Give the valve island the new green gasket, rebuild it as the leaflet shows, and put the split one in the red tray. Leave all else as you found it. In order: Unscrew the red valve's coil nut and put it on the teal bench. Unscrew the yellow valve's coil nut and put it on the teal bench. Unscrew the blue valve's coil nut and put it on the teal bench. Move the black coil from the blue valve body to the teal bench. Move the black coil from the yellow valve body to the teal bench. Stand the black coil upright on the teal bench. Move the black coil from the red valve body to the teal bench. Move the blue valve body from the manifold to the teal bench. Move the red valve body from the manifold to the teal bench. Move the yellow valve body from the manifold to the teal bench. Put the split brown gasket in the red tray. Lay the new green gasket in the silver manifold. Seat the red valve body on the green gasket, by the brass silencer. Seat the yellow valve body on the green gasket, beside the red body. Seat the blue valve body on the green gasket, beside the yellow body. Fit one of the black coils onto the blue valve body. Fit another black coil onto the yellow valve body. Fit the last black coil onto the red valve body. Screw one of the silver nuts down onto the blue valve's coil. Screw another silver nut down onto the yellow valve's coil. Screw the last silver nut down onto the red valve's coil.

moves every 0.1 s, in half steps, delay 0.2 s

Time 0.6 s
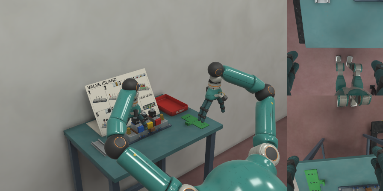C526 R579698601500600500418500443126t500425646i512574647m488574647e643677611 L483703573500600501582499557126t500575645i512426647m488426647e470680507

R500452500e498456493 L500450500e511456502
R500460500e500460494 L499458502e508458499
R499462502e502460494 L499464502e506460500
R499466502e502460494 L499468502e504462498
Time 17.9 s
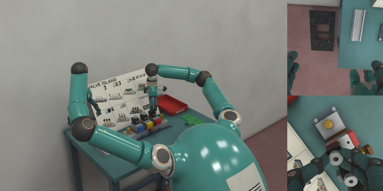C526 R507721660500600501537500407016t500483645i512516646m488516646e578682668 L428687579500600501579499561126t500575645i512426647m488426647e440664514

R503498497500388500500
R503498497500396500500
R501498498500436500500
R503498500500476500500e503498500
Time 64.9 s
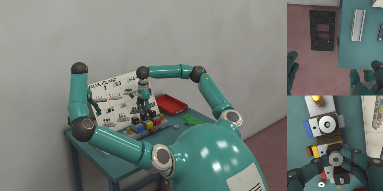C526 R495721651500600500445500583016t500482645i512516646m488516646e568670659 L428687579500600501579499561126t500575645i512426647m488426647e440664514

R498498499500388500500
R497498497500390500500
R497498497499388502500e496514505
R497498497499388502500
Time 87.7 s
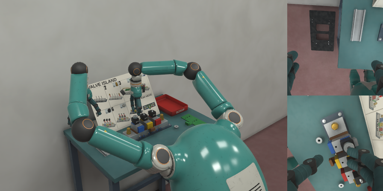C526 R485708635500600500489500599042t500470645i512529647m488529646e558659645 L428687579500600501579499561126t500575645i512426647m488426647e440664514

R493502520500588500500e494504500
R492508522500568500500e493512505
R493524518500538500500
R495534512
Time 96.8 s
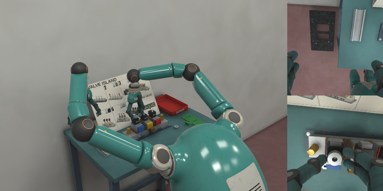C526 R483721642500600500574500567028t500477646i512521647m488522647e557662646 L428687579500600501579499561126t500575645i512426647m488426647e440664514

hold
hold
R500498500500498500500t500506500i500494500m500494500
R500498500500496500500
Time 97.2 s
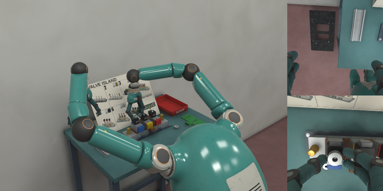C526 R483721642500600500574500567028t500477646i512521647m488522647e557662646 L428687579500600501579499561126t500575645i512426647m488426647e440664514

R500500500500496500500t500506500i500494500m500494500
R502500501500496500500t500504498i500498499m500498499
R502500501500496500500t500509496i500495497m500495497
R500500500500494500500t500514494i500491496m500492496
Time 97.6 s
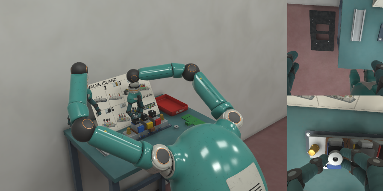C526 R483721642500600500572500569019t500480647i512517647m488517647e557662646 L428687579500600501579499561126t500575645i512426647m488426647e440664514

R500500500500490500500t500517493i500489496m500491496
R502500501500482500500m500492497
R502498501500462500500i500488496m500491497
R502498501500440500500
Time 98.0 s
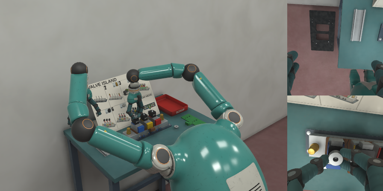C526 R483721642500600500566500575016t500482645i512516646m488515645e557662647 L428687579500600501579499561126t500575645i512426647m488426647e440664514

R502498501499418502500e501512511
R502498501499400502500
R499498502502390501500
R499498502502388501500e497518510
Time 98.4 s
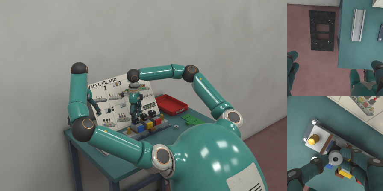C526 R483721642500600500514500599016t500482645i512516646m488514645e557665649 L428687579500600501579499561126t500575645i512426647m488426647e440664514

R500498500500388500500
R500498500500388500500e498516509
R500498500499390502500
R498498499499390502500e498516509
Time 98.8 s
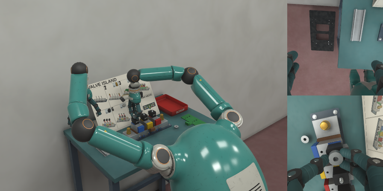C526 R483721642500600501435500576016t500482645i512516646m488514646e556670652 L428687579500600501579499561126t500575645i512426647m488426647e440664514

R498498499500388500500
R498498499500388500500e496514505
R498498499500388500500
R500498497500388500500
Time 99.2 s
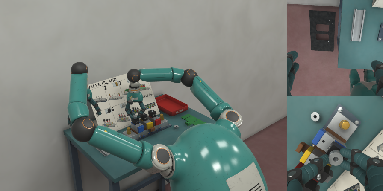C526 R483721642500600500400500504016t500482645i512516646m488515646e556673653 L428687579500600501579499561126t500575645i512426647m488426647e440664514

R500498497500388500500e496514505
R500498497500388500500
R500498497500388500500e497512503
R500498497500388500500
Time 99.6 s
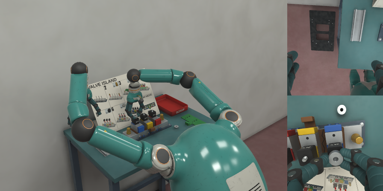C526 R483721642500600500423500436016t500482645i512516646m488515646e555676654 L428687579500600501579499561126t500575645i512426647m488426647e440664514

R503498497500388500500
R503498497500390500500e497510503
R503498497500390500500
R503498497500388500500
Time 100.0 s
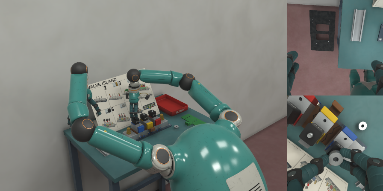C526 R483721642500600500496500400016t500482645i512516646m488515646e554680655 L428687579500600501579499561126t500575645i512426647m488426647e440664514

R504498498500388500500e499506502
R504498498500388500500
R503496500500388500500
R504498501500396500500
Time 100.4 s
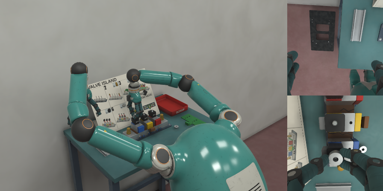C526 R482721642500600500578500437016t500482645i512516646m488514646e553682656 L428687579500600501579499561126t500575645i512426647m488426647e440664514

R504498501502436501500
R504498501502476501500
Rt500516493m500492497
hold
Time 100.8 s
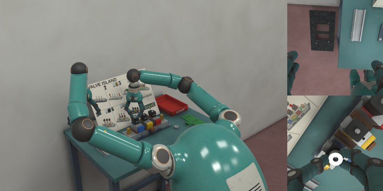C526 R483721642500600500599500483016t500482645i512516646m488514646e553684656 L428687579500600501579499561126t500575645i512426647m488426647e440664514

R500500500500500500500
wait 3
R504498501500508500500t500514495i500490496m500493498
R503496503501518498500t500506498i500496498m500497499
R503498503500544497500t500499500i500501500m500501500e507478495
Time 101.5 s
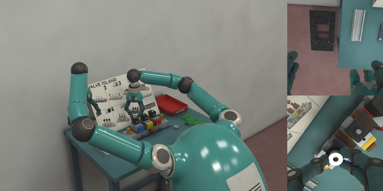C526 R482721642500600500598500483016t500482645i512516646m488514646e553684656 L428687579500600501579499561126t500575645i512426647m488426647e440664514

R504498501498572499500t500499500i500502500m500502500
R503498500500594500500t500498499i500503500m500503499e510480498
R502500501500606500500t500498499i500504500m500503500
R500500500500610500500e505484497
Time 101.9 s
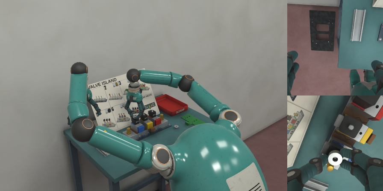C526 R483721642500600500584500446021t500479646i512517646m488516646e554681656 L428687579500600501579499561126t500575645i512426647m488426647e440664514

R500500500498612499500
R500500500498612499500m500502500
R500500500498612499500i500501500m500503500e504484495
R500500500501610498500
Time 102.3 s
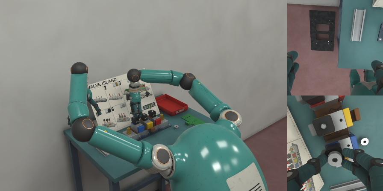C526 R483721642500600500517500401025t500477645i512521646m488519646e555678655 L428687579500600501579499561126t500575645i512426647m488426647e440664514

R500500500501610498500
R500502500500612500500e507484495
R500500500500612500500
R500500500500612500500
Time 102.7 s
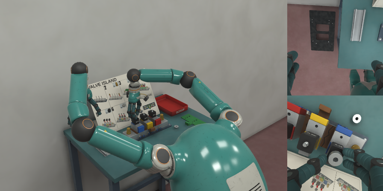C526 R483721642500600500439500421027t500477645i512521646m488521646e556675654 L428687579500600501579499561126t500575645i512426647m488426647e440664514

R500500500498610499500
R500500500500610500500
R500500500500612500500e504484493
R500500500500612500500
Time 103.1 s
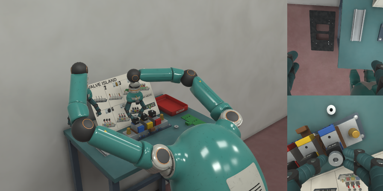C526 R483721642500600500402500482027t500477645i512521646m488521646e556673653 L428687579500600501579499561126t500575645i512426647m488426647e440664514

R500500500500612500500e503480490
R500500500500610500500
R500500500500610500500
R500502500498612499500e502482489
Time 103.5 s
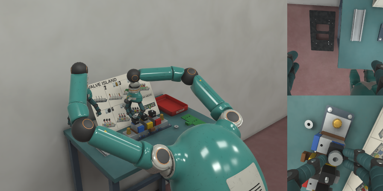C526 R483721642500600500421500561027t500477645i512521646m488522646e556669651 L428687579500600501579499561126t500575645i512426647m488426647e440664514

R500500500498612499500
R498500499500610500500
R501502498501610498500
R500500500501612498500
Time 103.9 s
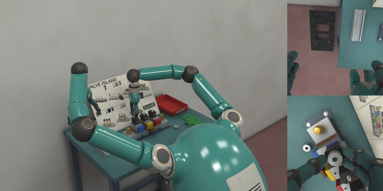C526 R483721642500600500503500600027t500477645i512521646m488522646e557665649 L428687579500600501579499561126t500575645i512426647m488426647e440664514

R500500500500604500500
R500500500500564500500e502486489
R500500500500524500500
hold
